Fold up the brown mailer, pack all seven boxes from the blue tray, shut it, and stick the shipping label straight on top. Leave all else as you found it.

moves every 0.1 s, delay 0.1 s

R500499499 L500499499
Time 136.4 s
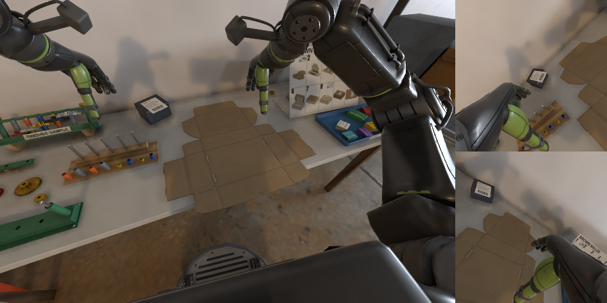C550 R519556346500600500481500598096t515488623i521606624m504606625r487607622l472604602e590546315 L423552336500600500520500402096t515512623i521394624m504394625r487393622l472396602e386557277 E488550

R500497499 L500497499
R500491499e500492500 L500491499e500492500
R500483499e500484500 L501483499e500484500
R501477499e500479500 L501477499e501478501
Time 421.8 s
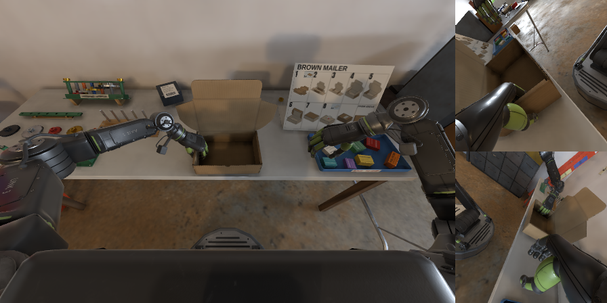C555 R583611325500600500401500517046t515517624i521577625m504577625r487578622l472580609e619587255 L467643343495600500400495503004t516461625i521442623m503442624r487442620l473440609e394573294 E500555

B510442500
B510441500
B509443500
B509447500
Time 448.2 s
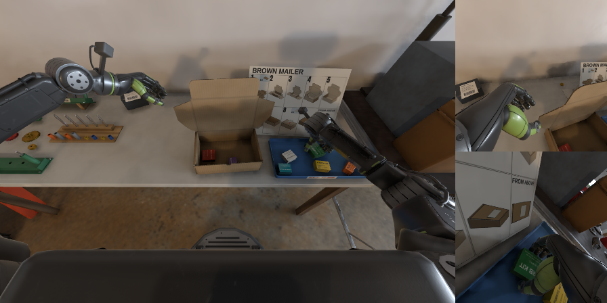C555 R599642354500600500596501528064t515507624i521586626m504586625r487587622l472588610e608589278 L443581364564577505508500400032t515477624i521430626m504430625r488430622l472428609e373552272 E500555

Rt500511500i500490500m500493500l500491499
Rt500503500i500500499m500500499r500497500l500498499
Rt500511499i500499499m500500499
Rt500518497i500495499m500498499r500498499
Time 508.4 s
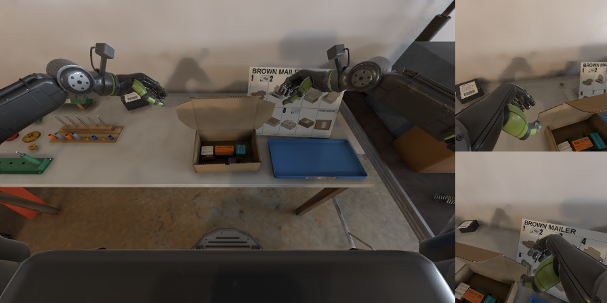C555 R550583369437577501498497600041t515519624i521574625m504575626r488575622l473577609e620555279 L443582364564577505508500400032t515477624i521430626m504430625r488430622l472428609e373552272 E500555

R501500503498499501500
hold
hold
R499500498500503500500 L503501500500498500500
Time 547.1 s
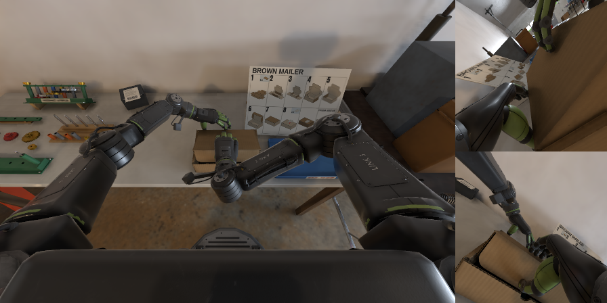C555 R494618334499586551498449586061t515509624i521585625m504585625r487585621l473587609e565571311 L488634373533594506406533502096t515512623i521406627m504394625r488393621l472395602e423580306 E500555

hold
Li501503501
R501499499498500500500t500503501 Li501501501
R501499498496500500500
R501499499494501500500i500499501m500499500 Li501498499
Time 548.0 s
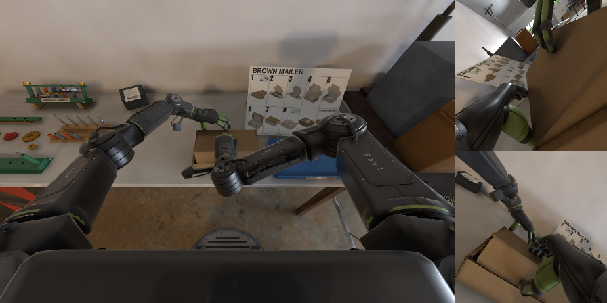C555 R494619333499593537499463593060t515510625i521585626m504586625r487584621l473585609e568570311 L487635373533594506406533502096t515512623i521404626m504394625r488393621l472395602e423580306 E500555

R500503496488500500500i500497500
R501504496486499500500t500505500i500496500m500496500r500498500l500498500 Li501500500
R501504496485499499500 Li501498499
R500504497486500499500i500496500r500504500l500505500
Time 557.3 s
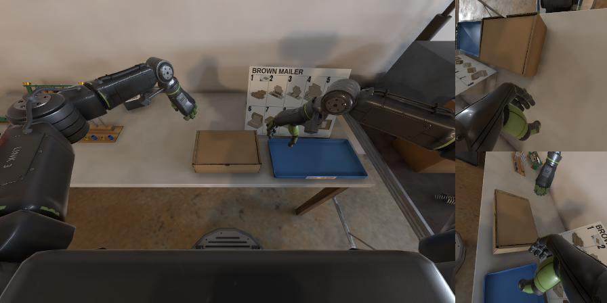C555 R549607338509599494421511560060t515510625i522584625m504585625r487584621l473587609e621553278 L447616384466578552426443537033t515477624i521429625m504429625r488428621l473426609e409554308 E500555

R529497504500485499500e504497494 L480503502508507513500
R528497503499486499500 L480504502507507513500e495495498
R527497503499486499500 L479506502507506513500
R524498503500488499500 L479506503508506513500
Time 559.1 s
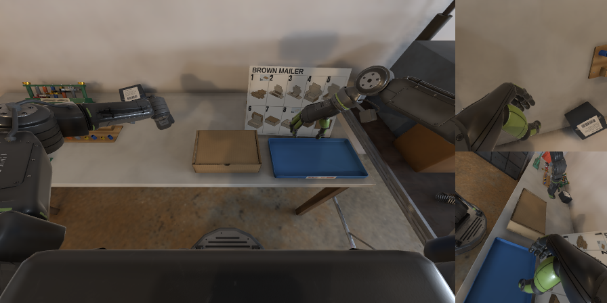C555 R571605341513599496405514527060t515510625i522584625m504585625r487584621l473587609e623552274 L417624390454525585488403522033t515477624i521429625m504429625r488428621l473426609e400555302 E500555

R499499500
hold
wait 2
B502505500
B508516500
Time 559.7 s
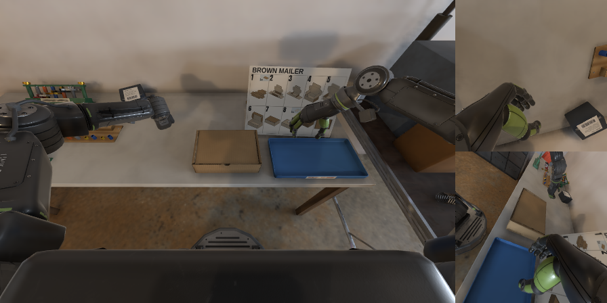C555 R571605342513599496405514527060t515510625i522584625m504585625r487584621l473587609e622552275 L417624390454525585488403522033t515477624i521429625m504429625r488428621l473426609e399555302 E500555

B515530500
B521541500
B524548500
B525550500
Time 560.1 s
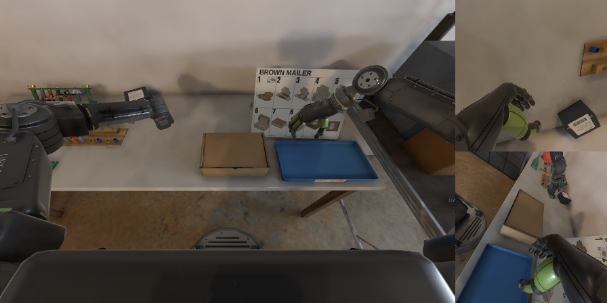C555 R570605342513599496405514527060t515510625i522584625m504585625r487584621l473587609e619552277 L416624390454525585488403522033t515477624i521429625m504429625r488428621l473426609e396556304 E500555

B524547500
B520538500
B514527500
B506513500
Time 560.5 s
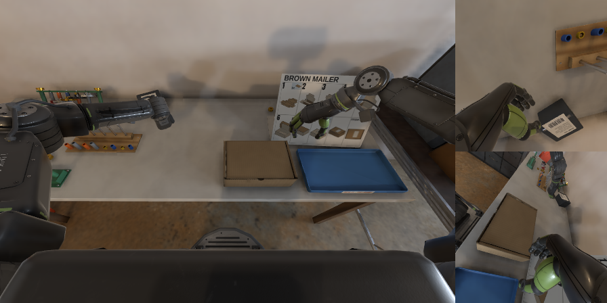C555 R571605341514599496405514527060t515510625i522584625m504585625r487584621l473587609e624552274 L418624389454526585488403522033t515477624i521429625m504429625r488428621l473426609e400555302 E500555

L503496497501500501500
L503496497
L501498499
hold
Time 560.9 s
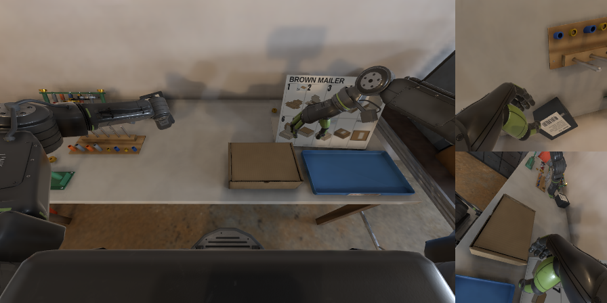C555 R571605342513599496405514527060t515510625i522584625m504585625r487584621l473587609e623552274 L417623390454524586489403521033t515477624i521429625m504429625r488428621l473426609e399555302 E500555

hold
hold
hold
hold
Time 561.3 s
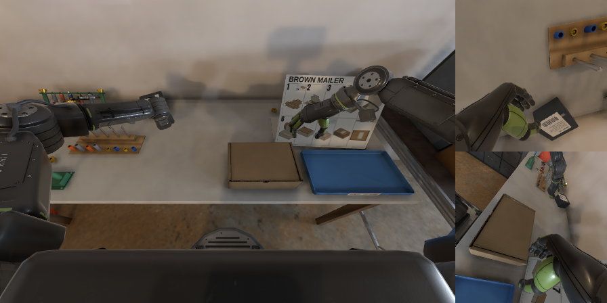C555 R571605342513599496405514527060t515510625i522584625m504585625r487584621l473587609e623552274 L417624390454525585489403522033t515477624i521429625m504429625r488428621l473426609e400555302 E500555

hold
L497501504501500501500
L494504509503500502500
L493506513504501502500
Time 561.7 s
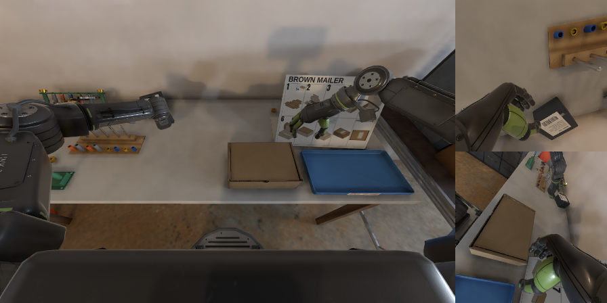C555 R571605342513599496405514527060t515510625i522584625m504585625r487584621l473587609e623552274 L417624391454524586489403521033t515477624i521429625m504429625r488428621l473426609e400556302 E500555

L492507514505501502500
L491506515505501502500
L491505515504501502500
L491504515503500502500
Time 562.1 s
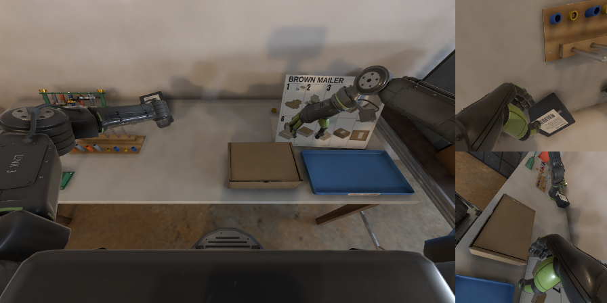C555 R571605342513599496405514527060t515510625i522584625m504585625r487584621l473587609e623552274 L413627398454516587493401514033t515477624i521429625m504429625r488428621l473426609e404560304 E500555

L491502515502500501500
L491501514
L492499513
L494499510
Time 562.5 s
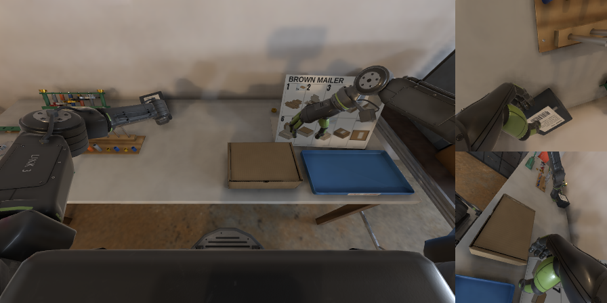C555 R571605342513599496405514527060t515510625i522584625m504585625r487584621l473587609e623552274 L409628405454513588494401512033t515477624i521429625m504429625r488428621l473426609e409563306 E500555

L496499507
L498500503501500500500
L499499500
hold
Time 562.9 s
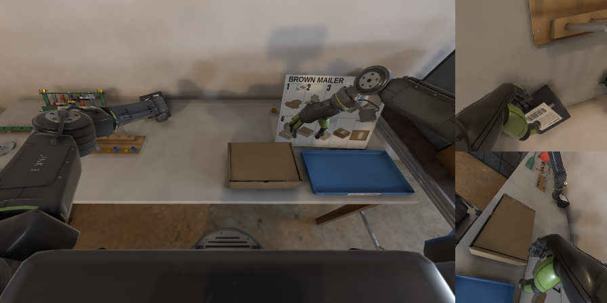C555 R571605342513599496405514527060t515510625i522584625m504585625r487584621l473587609e623552274 L408628408454512588494401511033t515477624i521429625m504429625r488428621l473426609e410564307 E500555

hold
L500500499t500496500i500505500m500504500r500505500l500505500
L500501499
Li500506500m500504500r500505500l500505500
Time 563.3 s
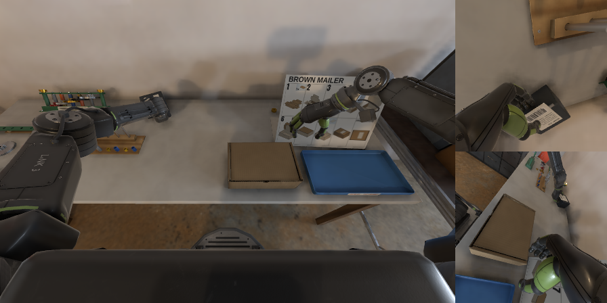C555 R571605342513599496405514527060t515510625i522584625m504585625r487584621l473587609e623552274 L408629408454512588494401511027t515474624i521433626m504432625r488432621l473430609e411564307 E500555

Lt500497500i500506500m500504500r500505500l500505500
Li500506500m500504501r500505500l500505500
Lt500497500i500506499m500504500r500505500l500505500
Lt500497501i500506500m500505500r500505500l500504500
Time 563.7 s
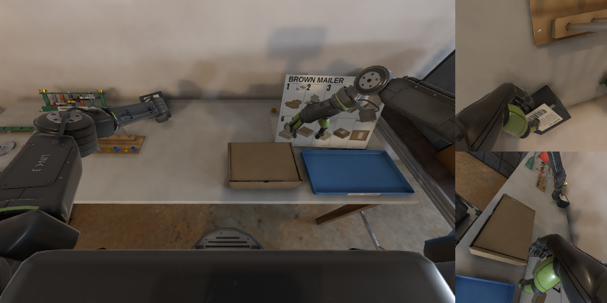C555 R571605342513599496405514527060t515510625i522584625m504585625r487584621l473587609e623552274 L408629408454512588494401511018t515471624i521440625m504436626r488438621l473436609e411564307 E500555

Lt500497501i500505500m500506500r500505500l500504500
L500497498t500496500i500505500m500505500r500505500l500504500
L500494497t500494500i500506500m500505500r500505500l500504500
L500492496t500494500i500505500m500506500r500505500l500504500
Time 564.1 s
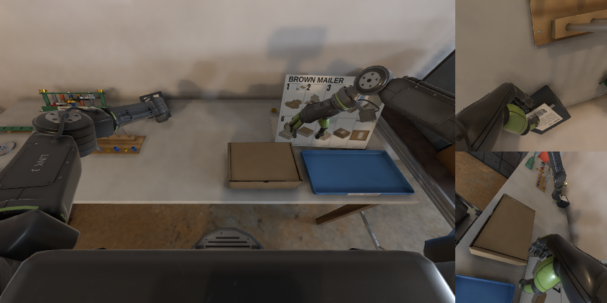C555 R571605342513599496405514527060t515510625i522584625m504585625r487584621l473587609e623552274 L408628408454512588494401511007t515467625i521446626m504443626r488444622l473441609e410564306 E500555

L502492495t500494500m500505500r500505500l500504500
L502492495t500494500m500505500l500505500
L502492495t500494499
L502493495t501488495i499508497m500503498r500504500l500506500
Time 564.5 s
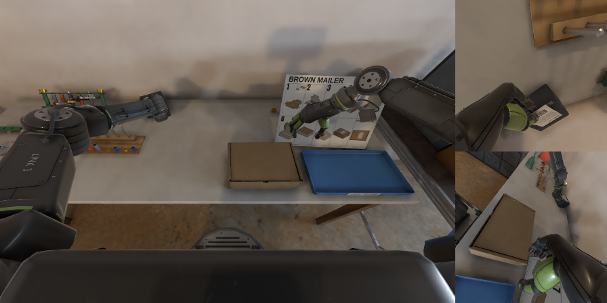C555 R571605342513599496405514527060t515510625i522584625m504585625r487584621l473587609e623552274 L409625406454512588494401511000t515461625i521448626m504448626r488449622l473447609e407561306 E500555

L502494495t503477489i499515494m501506496r500504500
Lt504470484i498520491m501508495
Li497518491
L499498499i496518491m500510495
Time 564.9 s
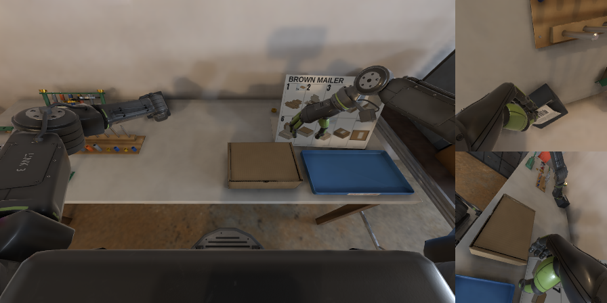C555 R571605342513599496405514527060t515510625i522584625m504585625r487584621l473587609e623552274 L409624405454512588494401511000t515459623i522450626m505448625r488453622l473451609e406560305 E500555

Lt504472486
L500497499i498519491
L501488497
L503477494
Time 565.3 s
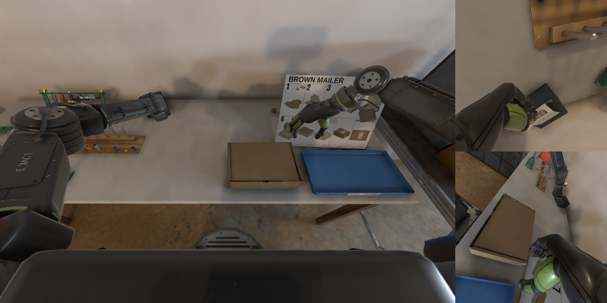C555 R571605342513599496405514527060t515510625i522584625m504585625r487584621l473587609e623552274 L410622404454512588494401511000t515458623i520449626m503449625r488453622l473451609e405559305 E500555

L507469490500501500500e490479497
L512468486499502500500
L519473482499502499500
L525480479499503499500
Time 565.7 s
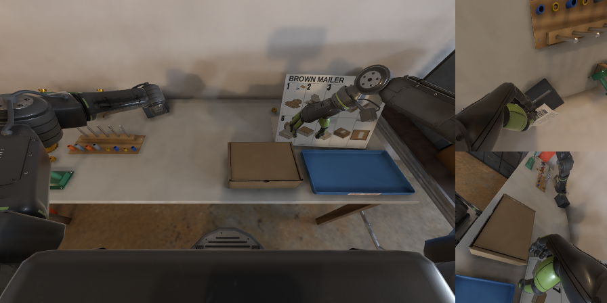C555 R571605342513599496405514527060t515510625i522584625m504585625r487584621l473587609e623552274 L415609399456513589494401512000t515458623i520449626m503449625r488453622l473451609e400550303 E500555

L527486477498503500500
L528488477498504500500
L530489476498504499500
L530489476498504499500
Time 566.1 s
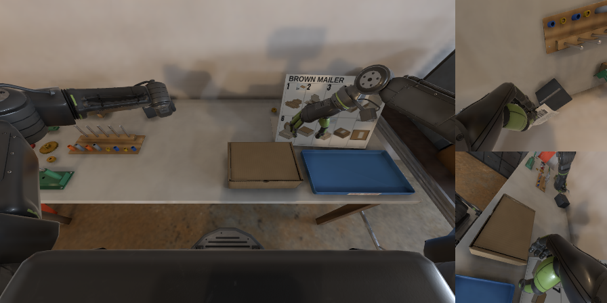C555 R571605342513599496405514527060t515510625i522584625m504585625r487584621l473587609e623552274 L428603389462516591494401515000t515458623i520449626m503449625r488453622l473451609e398546301 E500555

L530490476498504499500
L530491477498504499500
L530491477498504499500
L530492476498504499500
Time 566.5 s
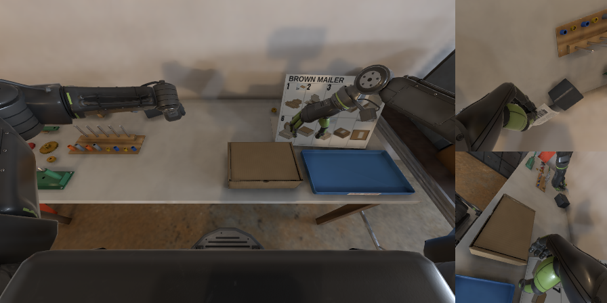C555 R571605342513599496405514527060t515510625i522584625m504585625r487584621l473587609e623552274 L440600380467519593494402518000t515458623i520449626m503449625r488453622l473451609e399544302 E500555

L531492476499504500500e510492506
L530493476499503500500
L529494475498503499500
L529494474498504499500
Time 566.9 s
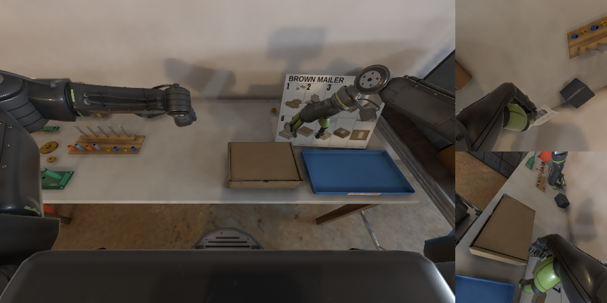C555 R571605342513599496405514527060t515510625i522584625m504585625r487584621l473587609e623552274 L453598370473522594495402521000t515458623i520449626m503449625r488453622l473451609e402541304 E500555

L530494475498504499500
L530496475498503500500
L530497474499503500500
L529497474499503499500t504473487i499520490m501510494
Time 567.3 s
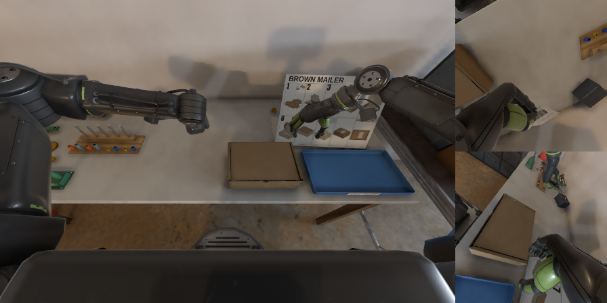C555 R571605342513599496405514527060t515510625i522584625m504585625r487584621l473587609e623552274 L469596357479525595495403524000t515458623i520449626m503449625r488453622l473451609e411540308 E500555

L528497474498503499500
L529497474498504500500
L529498474498504500500
L529499475499503500500
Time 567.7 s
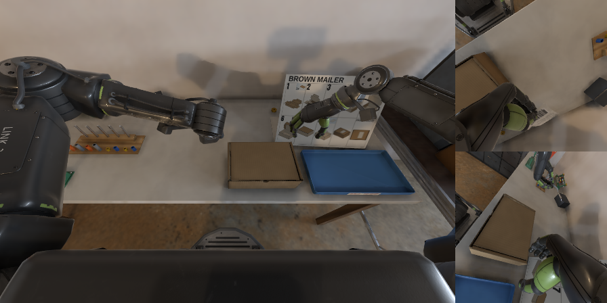C555 R571605342513599496405514527060t515510625i522584625m504585625r487584621l473587609e623552274 L482595346484527595496404527000t514459623i520449625m502449625r488453622l473451609e421540312 E500555

L529499474499503499500
L529499473498503499500e531498506
L529499474498503500500
L529499474499503500500
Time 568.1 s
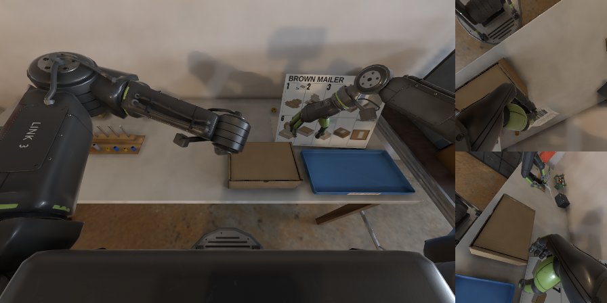C555 R570604342513599496405514527060t515510625i522584625m504585625r487584621l473587609e623552274 L495595335489530595497405530000t514459623i520449625m502449625r488453622l473451609e434539315 E500555

L529499474499503499500
L530499475498504499500
L530499477498504500500
L531499478499503500500e535511499
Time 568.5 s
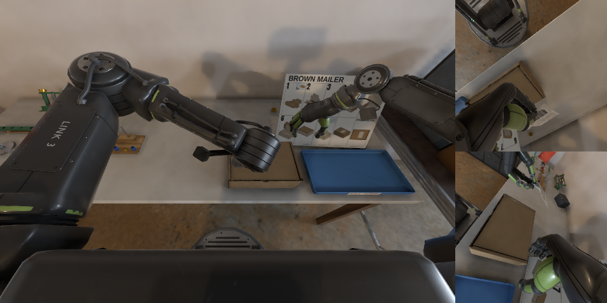C555 R570604342513599496405514527060t515510625i522584625m504585625r487584621l473587609e622552275 L507595326493532595498405532000t514459623i520449625m502449625r488453622l473451609e445540315 E500555

L533500482499503499500e533519498
L534501486499503499500e532515496
L533502490499503500500
L531502493499503500500
